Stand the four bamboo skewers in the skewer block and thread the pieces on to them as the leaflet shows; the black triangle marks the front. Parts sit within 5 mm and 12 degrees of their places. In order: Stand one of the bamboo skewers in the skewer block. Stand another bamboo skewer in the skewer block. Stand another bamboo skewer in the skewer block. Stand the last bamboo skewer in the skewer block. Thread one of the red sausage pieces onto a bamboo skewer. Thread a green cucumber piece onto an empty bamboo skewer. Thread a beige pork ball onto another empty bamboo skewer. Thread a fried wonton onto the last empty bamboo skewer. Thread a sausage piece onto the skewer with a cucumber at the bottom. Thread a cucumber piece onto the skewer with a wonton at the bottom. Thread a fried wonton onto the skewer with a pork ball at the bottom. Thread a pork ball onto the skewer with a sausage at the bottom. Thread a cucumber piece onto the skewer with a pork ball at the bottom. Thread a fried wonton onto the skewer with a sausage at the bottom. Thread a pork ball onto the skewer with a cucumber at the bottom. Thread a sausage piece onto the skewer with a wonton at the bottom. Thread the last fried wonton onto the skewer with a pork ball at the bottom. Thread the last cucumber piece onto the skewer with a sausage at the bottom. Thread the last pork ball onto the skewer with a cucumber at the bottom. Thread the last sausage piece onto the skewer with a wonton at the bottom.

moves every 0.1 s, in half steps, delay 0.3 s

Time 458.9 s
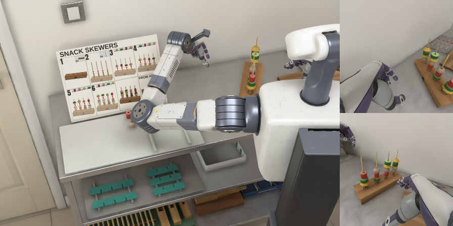C544 R624774594452588498470486594096t515488623i521606624m504606625r487607622l472604602e723731525 L533764608549587496492500400024t515481624i515426625m506457574r490460566l479461559e476757516

L439500451500490500500
L444500454500488500500
L444502457499486501500
L444502460499484501500e494498438
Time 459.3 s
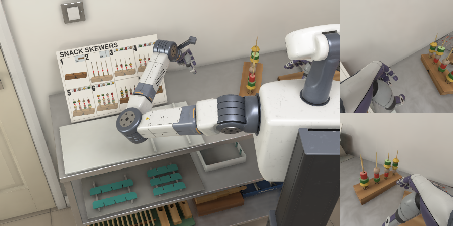C544 R624774594452588498470486594096t515488623i521606624m504606625r487607622l472604602e723731525 L519764596550587500500500400024t515481624i515426625m506457574r490460566l479461559e466750498

L444506460499480499500
L443510461499476499500
L444514460500472500500
L444518460500466500500
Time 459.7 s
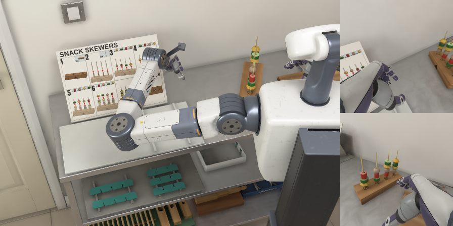C544 R624774593452588498470486594096t515488623i521606624m504606625r487607622l472604602e723731525 L507764587549587506510501401024t515481624i515426625m506457574r490460566l479461559e461743483

L447524462497462500500
L450528465497462500500
L451530467499462501500
L453532468500462500500
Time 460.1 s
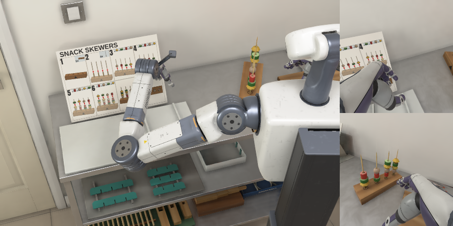C544 R624774594452588498470486594096t515488623i521606624m504606625r487607622l472604602e723731525 L494767579547586516531501405024t515481624i515426625m506457574r490460566l479461559e466755470

L451534467500462500500
L451536467500464500500
L451536467499468501500
L449536467499472501500e528518466
